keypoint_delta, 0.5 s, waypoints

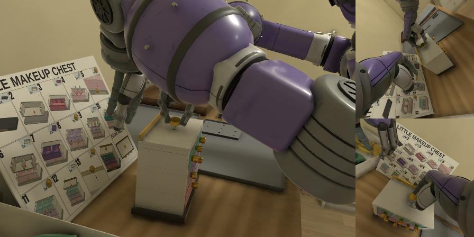R 15 237 709, -3 99 -11, -97 0 26, 10, tips 15 29 124, 15 62 125, 7 45 62, -10 43 55. L -76 198 565, -20 98 2, -12 0 -99, 24, tips 15 -27 124, 21 -66 126, 4 -66 126, -13 -66 121. Base. Camera 426, 3 32 95, 100 -9 0

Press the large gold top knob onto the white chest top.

R505505521481492463500492458t500508498i501492498m500500500r500499501 L500500500t500500500i500500500m500500500r500500500 B500500500
